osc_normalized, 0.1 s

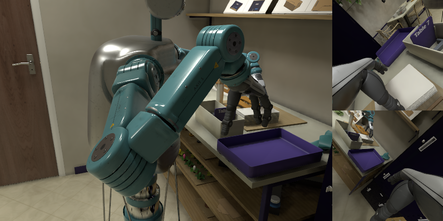R 338 -314 1123, 0 0 -100, 77 64 -1, 96, tips 15 -12 123, 21 106 124, 4 106 125. L 497 453 943, 1 -1 -100, -38 93 -1, 96, tips 15 12 123, 21 -106 124, 4 -106 126. Base. Camera 251 -920 1375, -15 93 -34, 99 16 0

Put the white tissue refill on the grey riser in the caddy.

[0.000, 0.000, 0.000, 0.000, 0.000, 0.000, -1.00, 0.000, 0.000, 0.000, 0.000, 0.000, 0.000, 0.000, 0.000, 0.000, 0.010, 0.003, -0.045, 0.000, 0.008, 0.008, -1.00, 0.000, 0.000, 0.000, 0.000, 0.000, 0.000, 0.000, 0.000, 0.000, 0.000, 0.000, 0.000]
